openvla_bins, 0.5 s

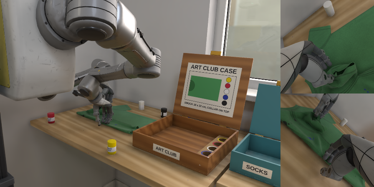R -196 143 1226, -2 97 25, 51 -20 84, 23, tips 15 31 134, 25 70 135, 6 70 136, -11 70 132. L -214 70 1414, -26 96 -11, -52 -24 -82, 23, tips 15 -31 135, 25 -70 135, 7 -70 135, -11 -70 131. Base. Camera 471, 2 -97 -25

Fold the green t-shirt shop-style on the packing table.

128 128 128 128 128 128 55 128 128 128 128 128 128 128 128 128 128 128 128 118 110 124 128 128 128 54 128 128 129 128 128 128 128 128 128 128 128 128 128 128 128
